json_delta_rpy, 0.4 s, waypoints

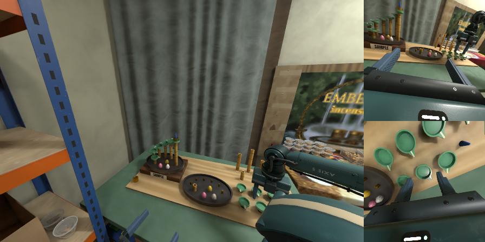R 189 -543 77, 0 0 -100, -95 -32 0, 57. L 344 -157 111, 33 -94 7, -94 -34 0, 110. Base. Head -38 18. Camera 103 -57 526, 75 -58 -31, -61 -79 0

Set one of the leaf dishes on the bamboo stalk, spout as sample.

{"right": {"position": {"x": 1.0, "y": 0.2, "z": -18.9}, "grip": 0.49}, "left": {"position": {"x": -0.1, "y": 0.1, "z": 0.0}}}
